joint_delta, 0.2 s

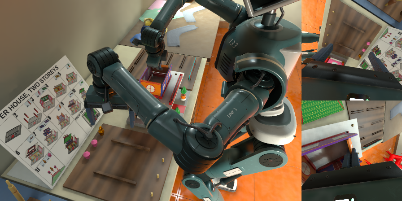R joints 119 -6 -114 85 -62 99 -101, 397 -11 191, -1 -50 -87, 0 -87 50, 3. L joints 102 70 -83 98 -83 107 -49, 429 394 234, 0 0 -100, 98 21 0, 110. Torso joints 301. Base. Camera 170 835 749, 23 -72 -65, -95 -30 0

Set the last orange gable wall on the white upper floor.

R494499497502496495503498
